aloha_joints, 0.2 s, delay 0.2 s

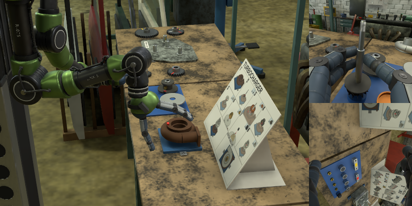R joints 7 -8 120 -10 -110 -14, 484 -293 221, 65 -9 -76, 76 15 63, 126, tips 0 -75 146, 12 74 147, -12 74 147. L joints 68 -20 68 96 -83 -42, 364 385 97, 89 45 0, 45 -89 0, 6, tips 0 11 145, 12 -12 146, -12 -12 147. Torso joints 839. Base. Camera 491 -1603 1028, -3 88 -48, 100 3 -2
[1.187, -0.346, 1.181, 1.671, -1.457, -0.740, 0.05, 0.000, 0.011, 0.145, 0.012, -0.012, 0.146, -0.012, -0.012, 0.147, 0.130, -0.147, 2.096, -0.179, -1.914, -0.252, 1.00, 0.000, -0.075, 0.146, 0.012, 0.074, 0.147, -0.012, 0.074, 0.147, 0.839, 0.000, 0.000, 0.000]

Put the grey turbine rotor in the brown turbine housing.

[1.196, -0.390, 1.312, 1.631, -1.487, -0.654, 0.00, 0.000, 0.000, 0.140, 0.012, -0.002, 0.143, -0.012, -0.002, 0.143, 0.130, -0.148, 2.096, -0.179, -1.914, -0.253, 1.00, 0.000, -0.075, 0.146, 0.012, 0.074, 0.147, -0.012, 0.074, 0.147, 0.839, 0.000, 0.000, 0.000]
